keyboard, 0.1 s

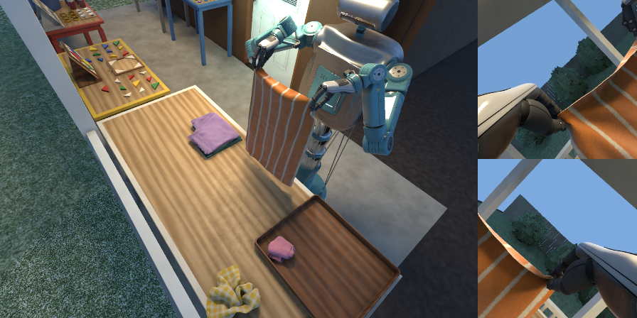R 104 569 989, -37 86 -36, -60 -52 -61, 0, tips 15 37 125, 22 52 126, 3 51 125. L 297 568 727, -49 85 -18, 80 52 29, 0, tips 12 -39 125, 21 -48 125, 9 -51 127. Base. Camera 1970, 3 77 64, 100 -4 0

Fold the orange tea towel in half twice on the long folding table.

-
